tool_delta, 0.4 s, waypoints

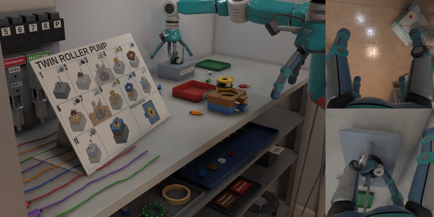R 42 399 1593, 0 100 1, -27 -1 96, 16, tips 0 -16 123, 90 0 114, 0 14 122, -90 0 113. L 274 218 630, 0 100 0, -19 0 98, 126, tips 0 73 123, 73 0 123, 0 -73 123, -73 0 123. Base. Camera 484, 0 37 93, 100 -1 0

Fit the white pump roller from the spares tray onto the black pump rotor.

R500500508500500500497t500502499i501500499m500498499r499500499 L500500500500500500500 B500500500
